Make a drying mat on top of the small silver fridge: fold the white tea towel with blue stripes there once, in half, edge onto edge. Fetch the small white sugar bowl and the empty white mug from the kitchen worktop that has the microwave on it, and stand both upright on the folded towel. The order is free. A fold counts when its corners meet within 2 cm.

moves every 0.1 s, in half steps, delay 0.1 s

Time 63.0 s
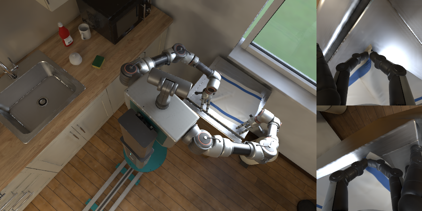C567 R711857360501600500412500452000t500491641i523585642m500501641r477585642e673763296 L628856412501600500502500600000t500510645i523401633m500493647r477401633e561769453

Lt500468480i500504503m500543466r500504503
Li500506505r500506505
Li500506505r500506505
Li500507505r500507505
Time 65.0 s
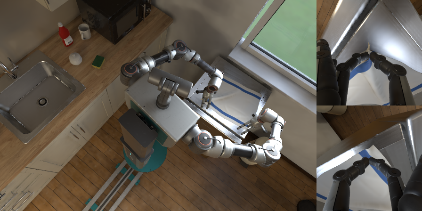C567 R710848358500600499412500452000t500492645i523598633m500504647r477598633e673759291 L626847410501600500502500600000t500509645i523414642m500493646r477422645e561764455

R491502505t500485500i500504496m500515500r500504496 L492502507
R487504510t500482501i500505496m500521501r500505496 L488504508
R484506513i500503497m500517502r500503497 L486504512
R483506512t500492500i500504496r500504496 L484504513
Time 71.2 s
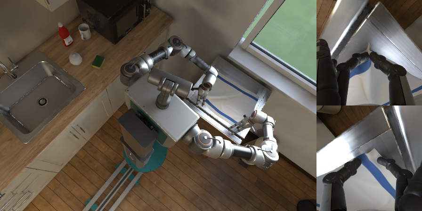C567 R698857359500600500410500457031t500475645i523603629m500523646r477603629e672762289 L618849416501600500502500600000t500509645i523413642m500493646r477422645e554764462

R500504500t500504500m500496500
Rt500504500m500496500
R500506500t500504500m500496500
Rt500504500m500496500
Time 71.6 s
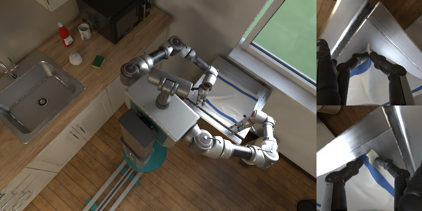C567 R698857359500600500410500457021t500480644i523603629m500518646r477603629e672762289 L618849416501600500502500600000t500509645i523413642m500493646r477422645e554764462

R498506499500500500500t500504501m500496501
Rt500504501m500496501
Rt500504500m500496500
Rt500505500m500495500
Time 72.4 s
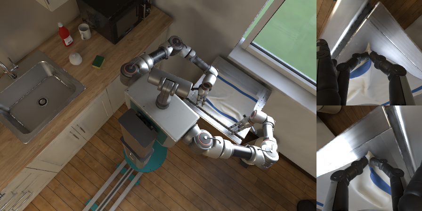C567 R698857359500600501410501457001t500489645i523603629m500508646r477603629e672762289 L618849416501600500502500600000t500509645i523413642m500493646r477422645e554764462

Rt500504500m500495500
R501506498t500506498i500499501m500491496r500499501
Rt500518491i500495504m500473484r500495504
Rt500528483i500494505m500460470r500494505
Rt500531480i500494505m500456465r500494505
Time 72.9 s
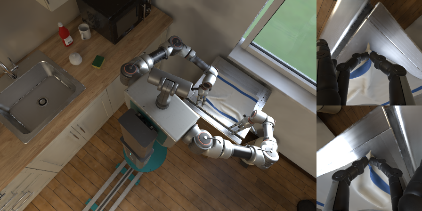C567 R698856359500600501410501457000t500490645i523601630m500507647r477601630e672761289 L618849416501600500502500600000t500509645i523413642m500493646r477422645e554764462

Ri500494505r500494505
R498508499i500494505r500494505
Ri500493505r500493505
Ri500494504r500494504
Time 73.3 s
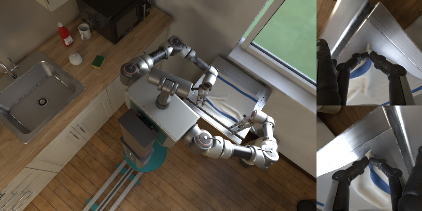C567 R698857360500600501410501457000t500491645i523594636m500507646r477594636e672762289 L618849416501600500502500600000t500509645i523413642m500493646r477422645e554764462

hold
R498508499i500496502r500496502
Ri500496502r500496502
R497508500i500496502r500496502
Ri500495502r500495502
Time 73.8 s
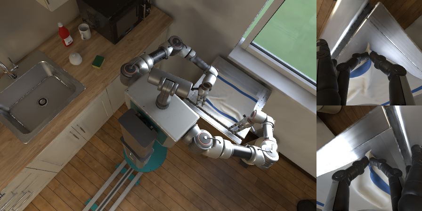C567 R698857360501600501410501457000t500491645i523585642m500507646r477585642e672761289 L618849416501600500502500600000t500509645i523413642m500493646r477422645e554764462

Ri500495502r500495502
Ri500495502r500495502
Ri500496502r500496502
hold
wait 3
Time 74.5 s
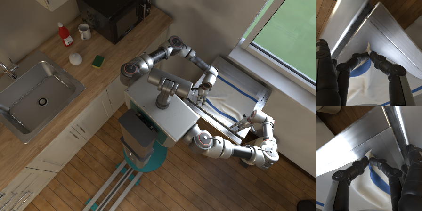C567 R698857360501600501410501457000t500491645i523577645m500507646r477577645e672761289 L618849416501600500502500600000t500509645i523413642m500493646r477422645e554764462

R500500497
R498492496
R499478494
R498468496
R497472495 L498500499
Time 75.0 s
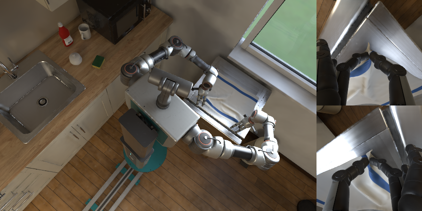C567 R697853359500600500410500457000t500491645i523577645m500507646r477577645e672760288 L619849416501600500502500600000t500509645i523413642m500493646r477422645e554764462

R498480496
hold
R500498500
hold
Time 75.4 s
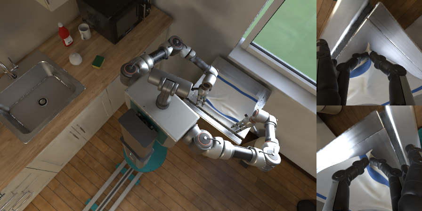C567 R697850358500600500410500457000t500491645i523577645m500507646r477577645e672758286 L618849416501600500502500600000t500509645i523413642m500493646r477422645e554764462

hold
hold
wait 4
R498486496 L498486499500502500500
R495468493500502500500 L495468496500504500500
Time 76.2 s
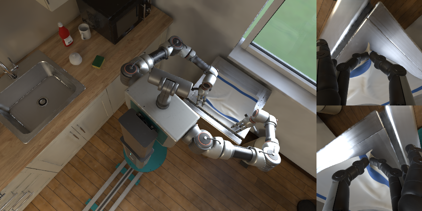C567 R697849358500600500410500457000t500491645i523577645m500507646r477577645e672758285 L618849416501600500502500600000t500509645i523413642m500493646r477422645e554763462

R489444488 L491444493500506500500
R484422485500504500500 L485424490500508500500
R481410485500506500500 L483412489502508501500
R480406484499506502500 L483408489500510503500
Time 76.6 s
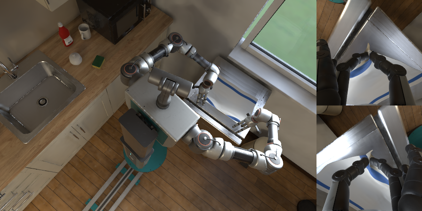C567 R695838356500600501409501459000t500491645i523577645m500507646r477577645e671754280 L617838415501600500507500600000t500509645i523413642m500493646r477422645e553757465

R482404484 L486406489500508503500
R486404486499502502500 L489406491500506503500
R489402488499502502500e491468480 L492406491499504502500
R492402491e494468488 L492404491
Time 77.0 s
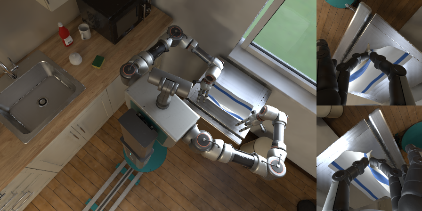C567 R691814352500600500408500462000t500491645i523577645m500507646r477577645e668746271 L613814412500600500513500599000t500509645i523413642m500493646r477422645e551742467

R493402492e494472488 L493402492500502500500
R493402492 L495402493
R493402492 L493404492
R495402493 L495404493
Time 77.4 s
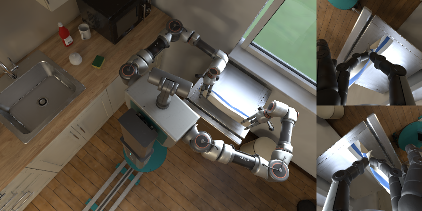C567 R689792350500600500408500462000t500491645i523577645m500507646r477577645e667740270 L612792411501600500514500599000t500509645i523413642m500493646r477422645e549730466

R498408496 L497408495
R500418500 L500418500
R510446513 L510448513
R520480529 L522482527
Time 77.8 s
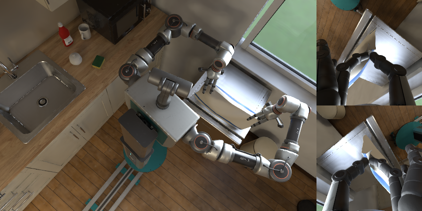C567 R688775349500600500408500462000t500491645i523577645m500507646r477577645e668737271 L611774410501600500514500599000t500509645i523413642m500493646r477422645e548723465

R533516542 L534514540
R541540551e514496547 L541538551
R545550556 L545552556
R543552555 L543554555
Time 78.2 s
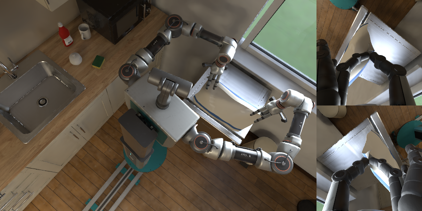C567 R695776358499600500408499462000t500491645i523577645m500507646r477577645e670735280 L617776418500600500514500599000t500509645i523413642m500493646r477422645e549724465

R542556554 L543554555
R543558555 L542558554
R545558556 L545558553
R545558556 L546558555
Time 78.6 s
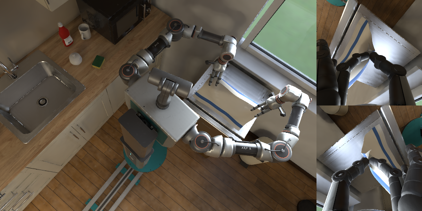C567 R706789371499600499408499462000t500491645i523577645m500507646r477577645e674739298 L628790432500600500514501599000t500509645i523413642m500493646r477422645e553734464

R543558555 L543558555
R543560555 L542558554
R543560555 L543558555
R542558554 L543560552
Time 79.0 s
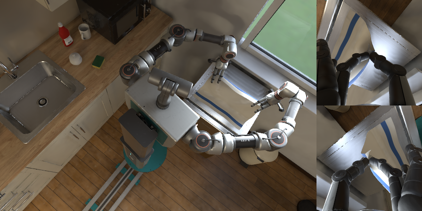C567 R715802384499600499408498462000t500491645i523577645m500507647r477577645e674744314 L638802444500600499514501599000t500509645i523413642m500493646r477422645e557743461

R540558552 L541558551
R537558547 L536556544
R518552522 L518552522
R497544495 L498544493
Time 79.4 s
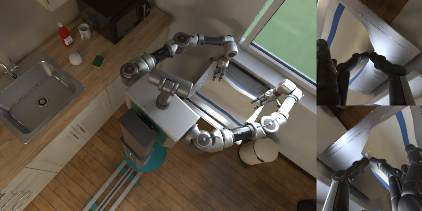C567 R723815394499600499408498462000t500491645i523577645m500507647r477577645e671751330 L646815454499600499514501599000t500509645i523413642m500493646r477422645e563751454

R473536463 L473534463
R456532442 L456532442
R451532436 L450534437
R453538440 L452538441
